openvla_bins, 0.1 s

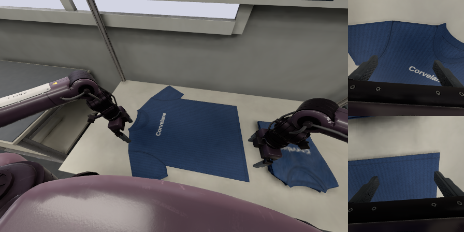R 366 165 533, 0 59 81, -19 80 -58, 110. L -226 71 587, 22 61 76, -17 -75 65, 110. Base. Head 11 54. Camera 651, 0 -59 -81

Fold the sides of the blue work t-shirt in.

128 128 128 128 128 128 255 127 129 130 130 130 140 255 128 128 128 128 128
